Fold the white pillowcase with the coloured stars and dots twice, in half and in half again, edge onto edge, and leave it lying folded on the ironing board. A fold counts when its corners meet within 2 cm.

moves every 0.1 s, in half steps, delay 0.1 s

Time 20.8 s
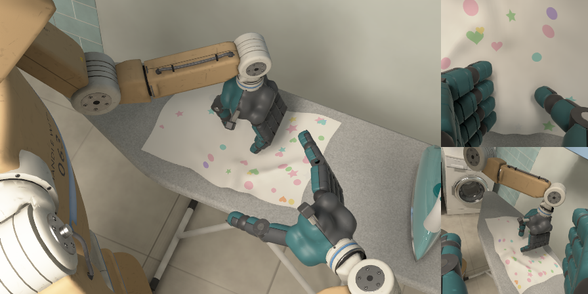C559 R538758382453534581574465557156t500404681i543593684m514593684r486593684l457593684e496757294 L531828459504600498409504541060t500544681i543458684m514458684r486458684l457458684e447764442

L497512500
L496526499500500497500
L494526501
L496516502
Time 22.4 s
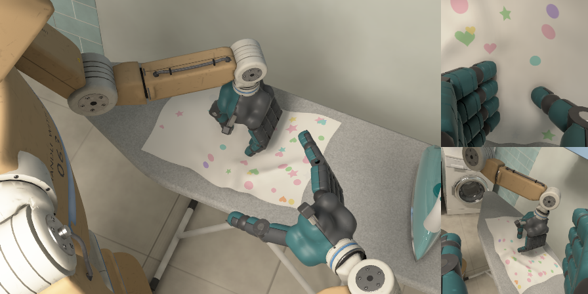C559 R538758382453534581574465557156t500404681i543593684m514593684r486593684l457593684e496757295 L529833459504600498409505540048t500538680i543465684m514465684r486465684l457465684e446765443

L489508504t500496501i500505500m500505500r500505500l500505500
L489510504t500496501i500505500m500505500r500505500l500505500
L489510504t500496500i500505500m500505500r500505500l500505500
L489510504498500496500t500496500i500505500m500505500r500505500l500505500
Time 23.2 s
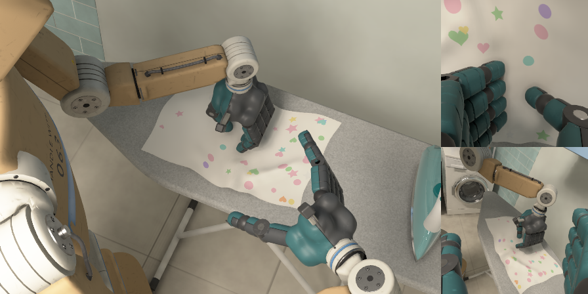C559 R537758382453534581574465557156t500404681i543593684m514593684r486593684l457593684e496757295 L527833460508600497409508540026t500529680i543478684m514478684r486478684l457478684e441767443

L489510504496500495500t500497501i500504500m500504500r500504500l500504500
L490510503496500495500t500497501
Lt500497501
hold
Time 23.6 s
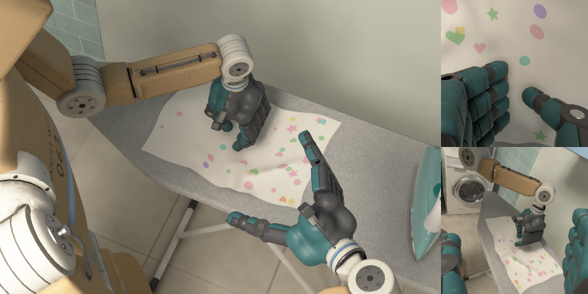C559 R538758382453534581574465557156t500404681i543593684m514593684r486593684l457593684e496757295 L526833461509600496409510540018t500525679i543481684m514481684r486481684l457481684e439768443

Lt500500501i500501500m500501500r500501500l500501500
Lt500495499i500504499m500504499r500504499l500504499
Lt500500501i500501500m500501500r500501500l500501500
L501508498i500499500m500499500r500499500l500499500
L504508498498500499500t500502501i500495500m500495500r500495500l500495500
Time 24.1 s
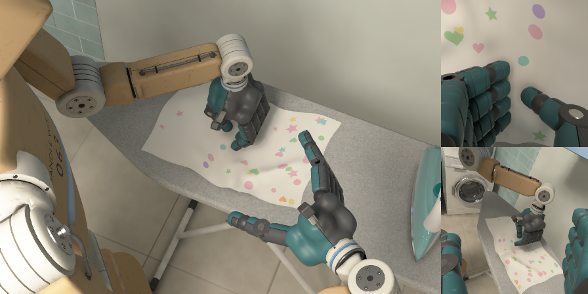C559 R538758382453534581574465557156t500404681i543593684m514593684r486593684l457593684e496757295 L525833461509600496409510540014t500523679i543483683m514483683r486483683l457483683e439768443

L505508496t500503501i500494500m500494500r500494500l500494500
L506508495500502500500
L506506495t500505500i500494500m500494500r500494500l500494500
L505506496498500499500t500504500i500496500m500496500r500496500l500496500
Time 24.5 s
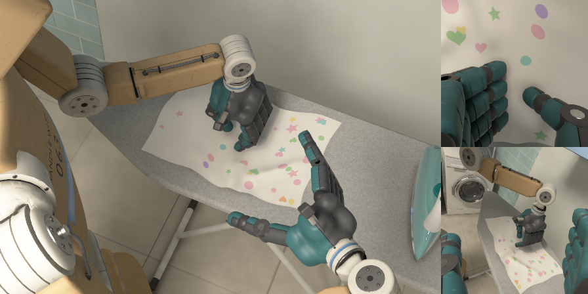C559 R538758382453534581574465557156t500404681i543593684m514593684r486593684l457593684e496757295 L526833461507600497409508540023t500527680i543478683m514478683r486478683l457478683e441767443

L502506497498500499500t500506500i500494500m500494500r500494500l500494500
L502504497t500505501i500496500m500496500r500496500l500496500
L502504497500500500500t500507501i500495500m500495500r500495500l500495500
L502504497t500506501i500496500m500496500r500496500l500496500
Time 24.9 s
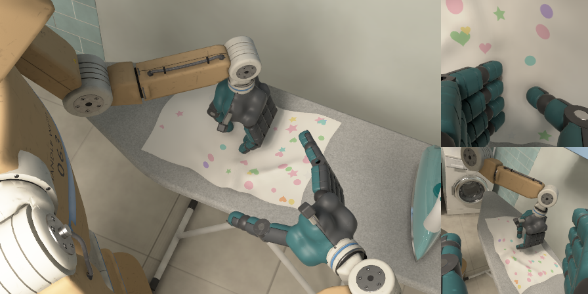C559 R538758383453534581574465557156t500404681i543593684m514593684r486593684l457593684e496757294 L528833460506600497409507540036t500533680i543471683m514471683r486471683l457471683e444766443

L502504497t500509500i500495500m500495500r500495500l500495500
L501504498
L501504498t500510500i500495500m500495500r500495500l500495500
L501504498500500500500t500508501
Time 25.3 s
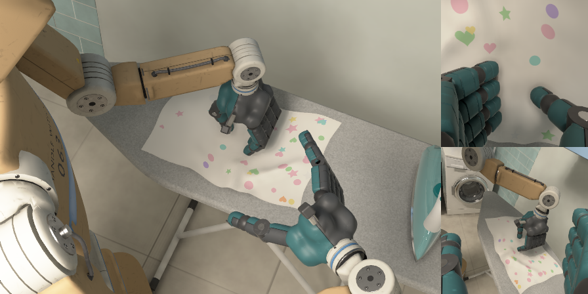C559 R538758382453534581574465557156t500404681i543593684m514593684r486593684l457593684e496757294 L530833459505600498409506540047t500539680i543466683m514466683r486466683l457466683e445765443

L501502498t500510501i500494500m500494500r500494500l500494500
L498502499t500509501i500496500m500496500r500496500l500496500
L498502499t500511501i500494500m500494500r500494500l500494500
L498504499500500500500t500510501i500496500m500496500r500496500l500496500
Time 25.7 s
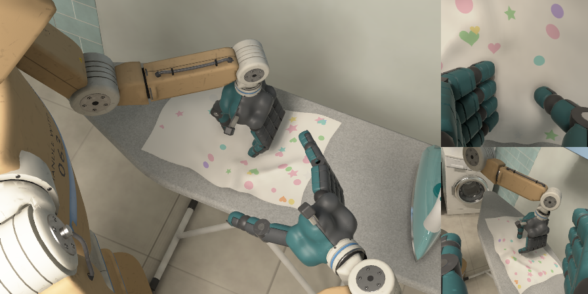C559 R538758382453534581574465557156t500404681i543593684m514593684r486593684l457593684e496757294 L531833459505600498409505540057t500544680i543461683m514461683r486461683l457461683e446765442

L498506499502500504500t500510500
L496508499502500507500t500508500
L493506502501500506500
Lt500504501
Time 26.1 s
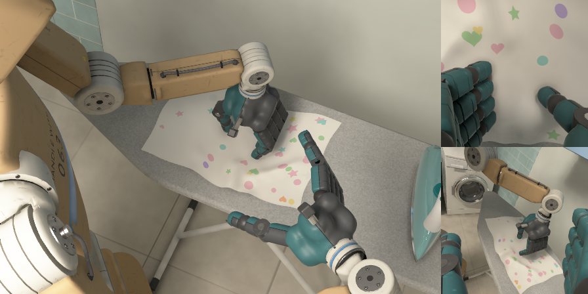C559 R538758382453534581574465557156t500404681i543593684m514593684r486593684l457593684e496757294 L532833458502600500408501540066t500549680i543458683m514458683r486458683l457458683e449763442

Lm500501500
Lt500494500i500503500m500503500r500503500l500503500
Lt500488498i500505499m500505499r500505499l500505499
L490504503t500486498i500506499m500506499r500506499l500506499
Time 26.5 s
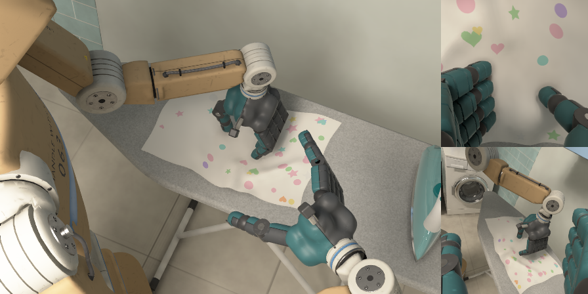C559 R538758383453534581574465557156t500404681i543593684m514593684r486593684l457593684e496757294 L532834458500600500408500540066t500550680i543458683m514458683r486458683l457458683e450763442

Lt500487498i500506499m500506499r500506499l500506499
L490502503t500488499i500506500m500506500r500506500l500506500
L490502503t500490499i500506500m500506500r500506500l500506500
L489502502t500491499i500506500m500506500r500506500l500506500
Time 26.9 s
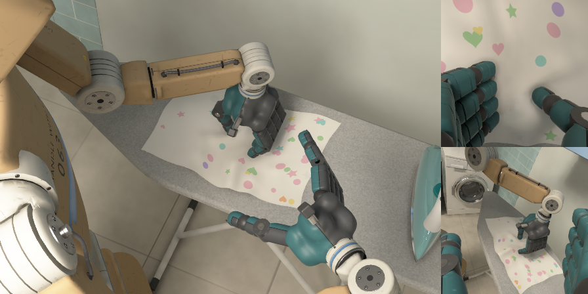C559 R538758383453534581574465557156t500404681i543593684m514593684r486593684l457593684e496757294 L531834459501600500408501540047t500538679i543465683m514465683r486465683l457465683e449763442

L488502503t500492499i500506500m500506500r500506500l500506500
L488502503t500492499i500506500m500506500r500506500l500506500
L488502503t500493499i500506500m500506500r500506500l500506500
L488502503t500493499i500505499m500505499r500505499l500505499
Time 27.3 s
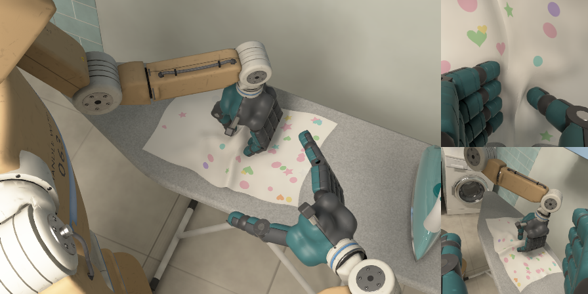C559 R538758382453534581574465557156t500404681i543593684m514593684r486593684l457593684e496757294 L530834459501600500408501540035t500531678i543470683m514470683r486470683l457470683e447764442

L486502505t500494499i500505499m500505499r500505499l500505499
L486502505t500494499i500505499m500505499r500505499l500505499
L488500506
L489500504t500497500i500504500m500504500r500504500l500504500
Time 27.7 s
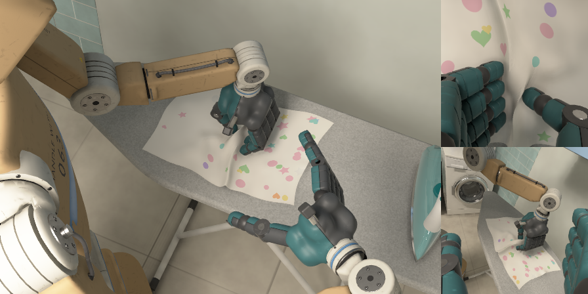C559 R538758382453534581574465557156t500404681i543593684m514593684r486593684l457593684e496757294 L529834459501600499408502540024t500525677i543475682m514475682r486475682l457475682e446765442

Lt500500501
Lt500502502i500501501m500501501r500501501l500501501
Lt500503502
Lt500504502
L493502502500500500500
hold
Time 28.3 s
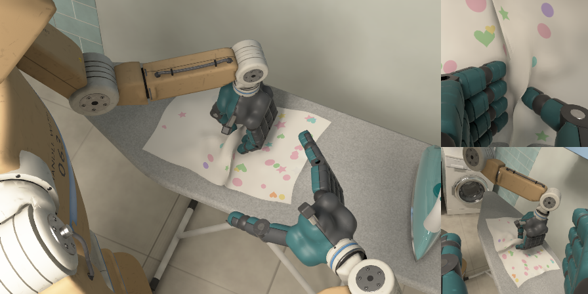C559 R538758382453534581574465557156t500404681i543593684m514593684r486593684l457593684e496757294 L528834460501600499408501540021t500524678i543478683m514478683r486478683l457478683e446765442

hold
L493500502500500497500i500499501m500499501r500499501l500499501
L493500502499500494500t500504502i500498501m500498501r500498501l500498501
L492498504498500493500t500500501i500501500m500501500r500501500l500501500
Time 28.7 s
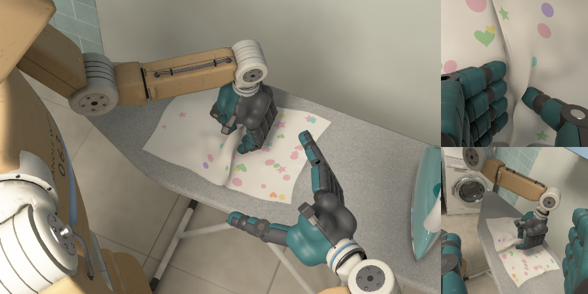C559 R538758382453534581574465557156t500404681i543593684m514593684r486593684l457593684e496757294 L528834460502600499408502540021t500524679i543478683m514478683r486478683l457478683e445765442

L492498504496500495500t500496499i500503499m500503499r500503499l500503499
L493500502496500495500t500492498i500505499m500505499r500505499l500505499
L494500501496500495500
L497498500498500493500
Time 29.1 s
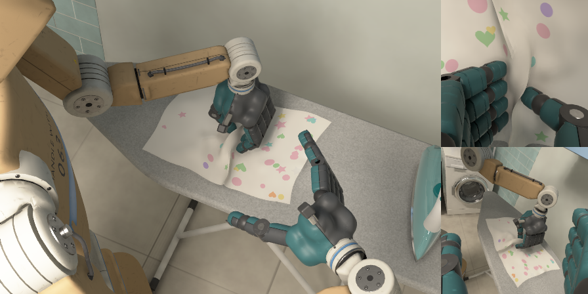C559 R538758383453534581574465558156t500404681i543593684m514593684r486593684l457593684e496757294 L528833460506600497409507540017t500522678i543479683m514479683r486479683l457479683e442767443

Lt500495499i500503499m500503499r500503499l500503499
L496496502498502496500t500496499
L497496500496502495500
L496496502496500495500t500497500i500502500m500502500r500502500l500502500
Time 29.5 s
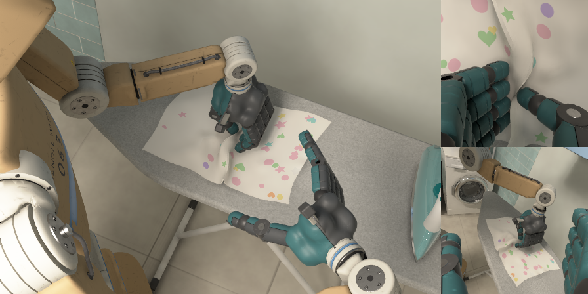C559 R538758382453534581574465557156t500404681i543593684m514593684r486593684l457593684e496757294 L528833460510599496409510540008t500517677i543483682m514483682r486483682l457483682e440768443

L496498502498500496500
L494498501500500497500t500498500
Lt500498500i500502500m500502500r500502500l500502500
Lt500498500
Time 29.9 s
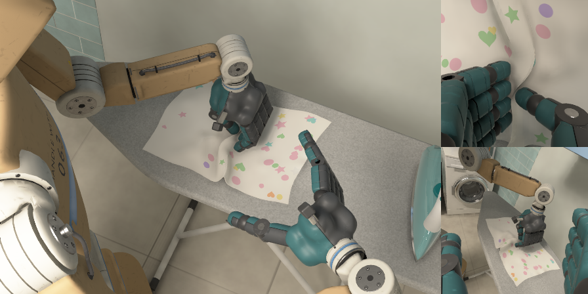C559 R538758383453534581574465557156t500404681i543593684m514593684r486593684l457593684e496757294 L527833460513599495409514540004t500515677i543485682m514485682r486485682l457485682e438769443

Lt500498500i500502500m500502500r500502500l500502500
Lt500497499i500502500m500502500r500502500l500502500
Li500502500m500502500r500502500l500502500
hold
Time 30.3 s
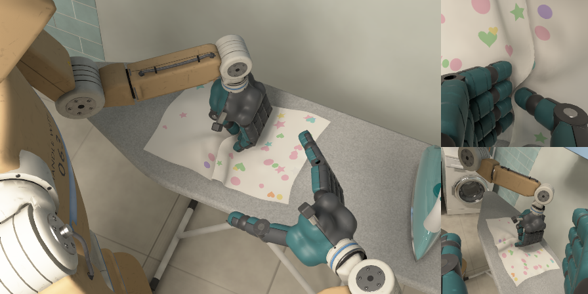C559 R538758382453534581574465557156t500404681i543593684m514593684r486593684l457593684e496757294 L527833460513599495409514540002t500514677i543486682m514486682r486486682l457486682e438769443

Li500502500m500502500r500502500l500502500
L499498502t500497500
L500498500
Li500502500m500502500r500502500l500502500
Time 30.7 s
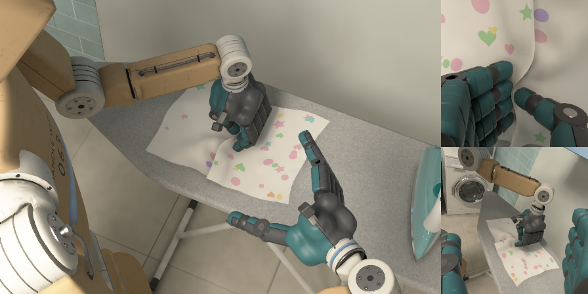C559 R538758382453534581574465557156t500404681i543593684m514593684r486593684l457593684e496757294 L528834460513599495409514540000t500513677i543488682m514488682r486488682l457488682e439769443

L497498500t500496499
Li500503499m500503499r500503499l500503499
hold
hold
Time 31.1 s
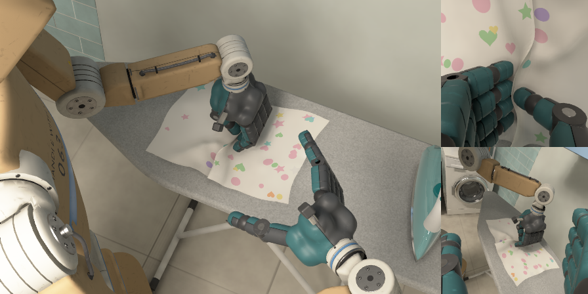C559 R538758382453534581574465557156t500404681i543593684m514593684r486593684l457593684e496757294 L528834460513599495409514540000t500512678i543488683m514488683r486488683l457488683e439769443

hold
L497490500
L498482499
L502470497500500497500t500496499
L505462496498500496500
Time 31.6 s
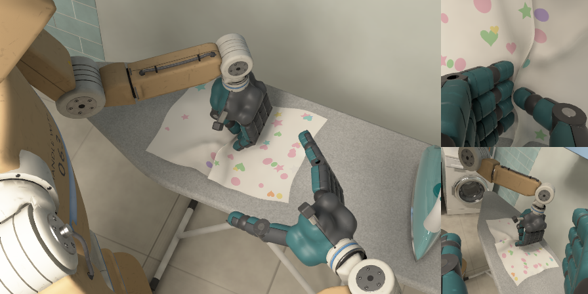C559 R538758383453534581574465557156t500404681i543593684m514593684r486593684l457593684e496757294 L528831460513599495410514540000t500512677i543489682m514489682r486489682l457489682e439769442

L507458498496500495500
L507456498496500495500
L508454496496500495500
L508458496496500495500
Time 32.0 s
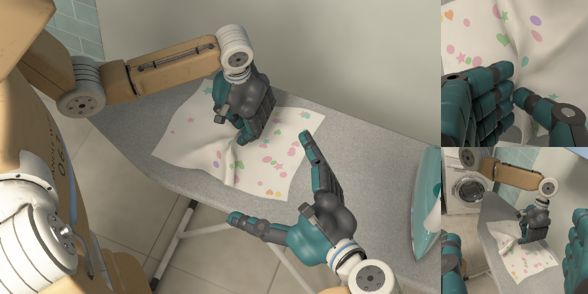C559 R538758383453534581574465557156t500404681i543593684m514593684r486593684l457593684e496757294 L530823459517598493410518540000t500511677i543489682m514489682r486489682l457489682e439768443

L504474498498500496500
L497490500
hold
hold
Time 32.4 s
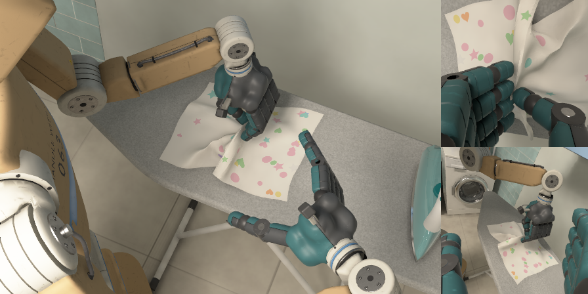C559 R538758382453534581574465557156t500404681i543593684m514593684r486593684l457593684e496757294 L531818458519598492411521540000t500511677i543489682m514489682r486489682l457489682e439768444

hold
hold
hold
hold
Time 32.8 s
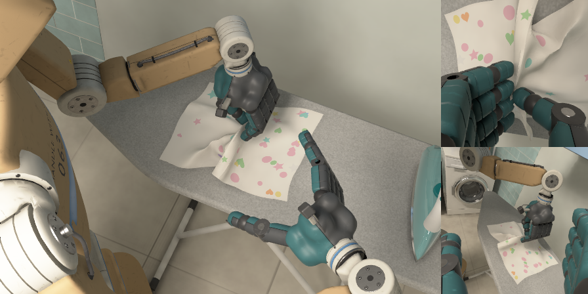C559 R538758383453534581574465557156t500404681i543593684m514593684r486593684l457593684e496757294 L531818459519598492411521540000t500511677i543489682m514489682r486489682l457489682e439768444

hold
L494498501
L478500509
L462502517
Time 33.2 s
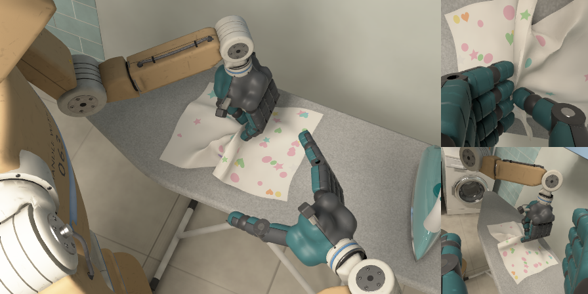C559 R538758382453534581574465557156t500404681i543593684m514593684r486593684l457593684e496757294 L531819459519598492411521540000t500511677i543489682m514489682r486489682l457489682e438769444

L452504521
L450504523
L449504525t500497499
L448502523500500503500
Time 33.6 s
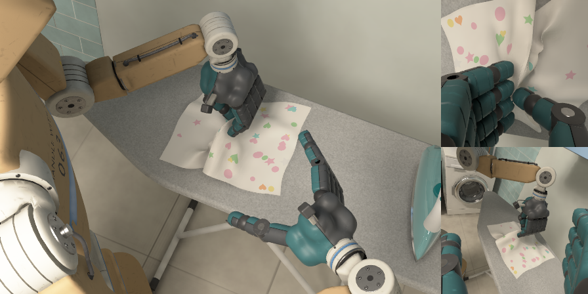C559 R537758383453534581574465557156t500404681i543593684m514593684r486593684l457593684e496757294 L521820463519598492411521540000t500511677i543489682m514489682r486489682l457489682e429772446

L444502525
L444502525500500503500
L442502527
L444502525500500503500
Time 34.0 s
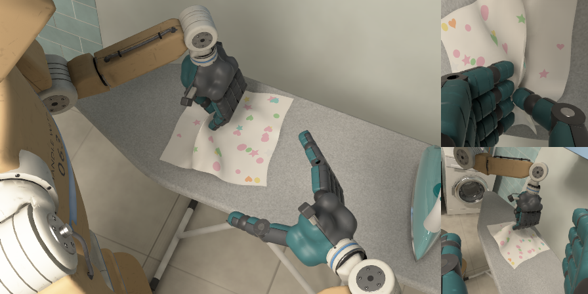C559 R538758382453534581574465557156t500404681i543593684m514593684r486593684l457593684e496757294 L509821468518598492410520540000t500511677i543489682m514489682r486489682l457489682e419774449

L444502525502500504500
L448502523
L466500515
hold
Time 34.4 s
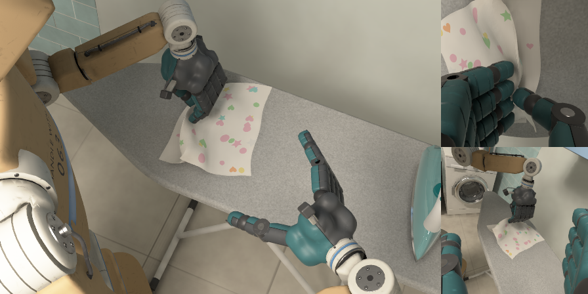C559 R538758383453534581574465557156t500404681i543593684m514593684r486593684l457593684e496757294 L499821472516598493410518540000t500511677i543489682m514489682r486489682l457489682e412775452

hold
hold
hold
L497496500
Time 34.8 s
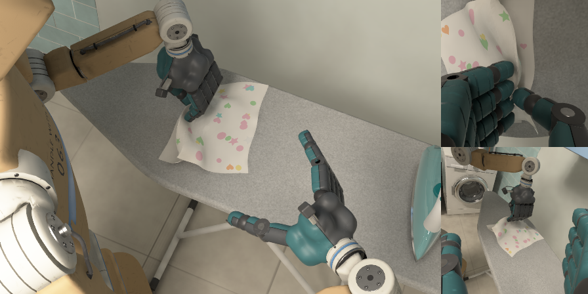C559 R538758383453534581574465557156t500404681i543593684m514593684r486593684l457593684e496757294 L498822473516598493410518540000t500511677i543489682m514489682r486489682l457489682e411775452

L484496508500502500500
L460496517500508500500
L441498526500514500500
L437498531500516500500
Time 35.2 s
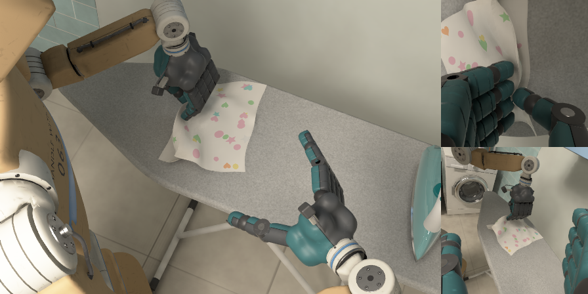C559 R538758382453534581574465557156t500404681i543593684m514593684r486593684l457593684e496757294 L493821475516599493412517544000t500511677i543489682m514489682r486489682l457489682e404775456

L437500531500514500500
L438500529498510499500
L440498527498506499500
L440498527
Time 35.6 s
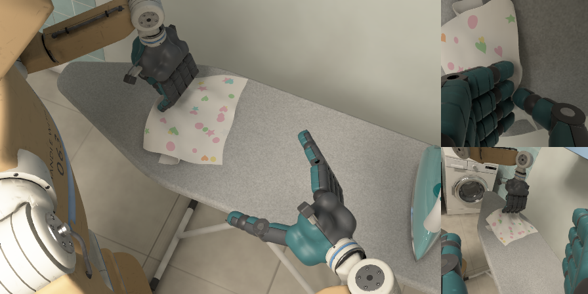C559 R537758383453534581574465557156t500404681i543593684m514593684r486593684l457593684e496757294 L481821481516598491416518551000t500511677i543489682m514489682r486489682l457489682e393773462

L440498527498500499500
L437500528497500498500
L437500528
L438500526498500499500
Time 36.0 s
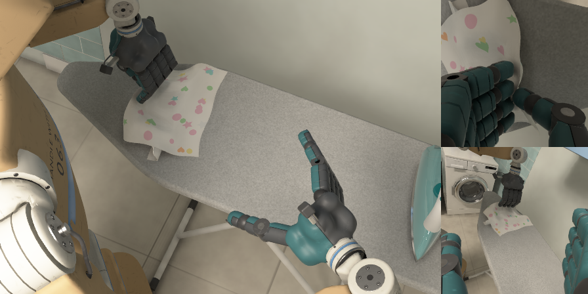C559 R537758383453534581574465558156t500404681i543593684m514593684r486593684l457593684e496757294 L467822487517598490417520552000t500511677i543489682m514489682r486489682l457489682e374764473

L453498520
L476498509
hold
L500496497500500500500
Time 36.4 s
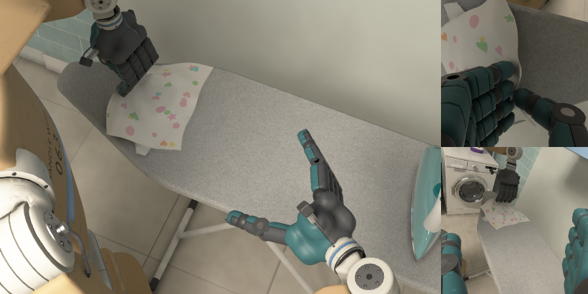C559 R537758383453534581574465558156t500404681i543593684m514593684r486593684l457593684e496757295 L459822491517598489417521552000t500511677i543489682m514489682r486489682l457489682e367760477

hold
L498496499
hold
L492496501
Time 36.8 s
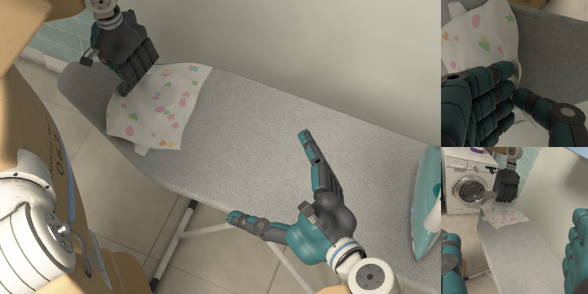C559 R537758383453534581574465558156t500404681i543593684m514593684r486593684l457593684e496757295 L459822490517598489417521552000t500511677i543489682m514489682r486489682l457489682e367760477

L466492512500506497500
L435486524496510495500
L417486531495510494500
L416490532495508494500
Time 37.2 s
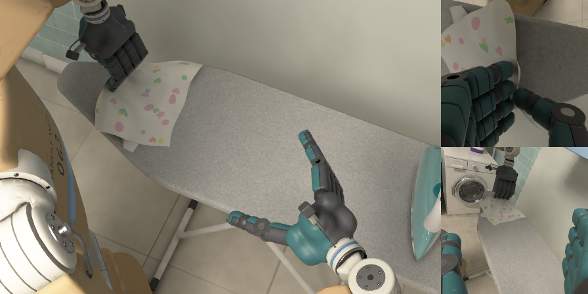C559 R538758383453534581574465558156t500404681i543593684m514593684r486593684l457593684e496757295 L450820494519597487420523555000t500511677i543489682m514489682r486489682l457489682e359752482

L418498533496504495500
L426502529498500496500
L452500517500500497500
hold
